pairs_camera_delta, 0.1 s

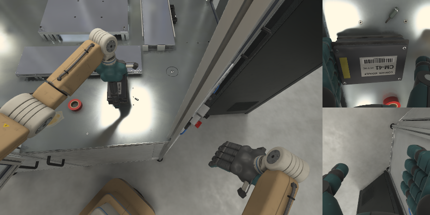R 297 254 661, -14 38 92, -77 -63 14, 115, tips 0 -72 181, 43 69 184, 14 69 184, -14 69 184, -43 69 184. L -222 -101 782, -7 50 86, 11 86 -49, 156, tips 0 97 180, 43 -94 183, 14 -94 183, -14 -94 183, -43 -94 183. Camera 745, 8 -41 -91

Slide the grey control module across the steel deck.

R: position x=-26 y=+0 z=+6 rotation rx=+4.3 ry=-6.7 rz=+2.9 grip=-3 thumb thumb_x=+0 thumb_y=+2 thumb_z=+0 index index_x=+0 index_y=-2 index_z=+0 middle middle_x=+0 middle_y=-2 middle_z=+0 ring ring_x=+0 ring_y=-2 ring_z=+0 little little_x=+0 little_y=-2 little_z=+0 | L: position x=+2 y=+16 z=-10 rotation rx=-1.4 ry=-1.5 rz=-3.3 index index_x=+0 index_y=+0 index_z=+0 middle middle_x=+0 middle_y=+0 middle_z=+0 ring ring_x=+0 ring_y=+0 ring_z=+0 little little_x=+0 little_y=+0 little_z=+0
